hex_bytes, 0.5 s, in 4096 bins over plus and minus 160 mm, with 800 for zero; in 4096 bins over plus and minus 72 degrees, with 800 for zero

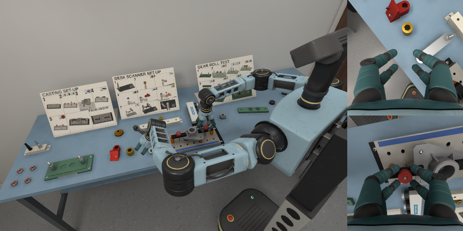R 115 797 761, 0 100 0, -100 0 -6, 20, tips 19 -18 131, 19 18 131, -19 18 131, -19 -18 131. L -222 758 610, -45 86 23, 45 0 89, 30, tips 18 23 131, 19 -23 131, -19 -23 132, -19 23 131. Base. Camera 1740, -6 67 74, 100 9 0

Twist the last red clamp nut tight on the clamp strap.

7FB8077FC7F4800819E868048448018007C47FF8007B5800800851801800800800800800800BB1800800800800800800800800800800800800800800800
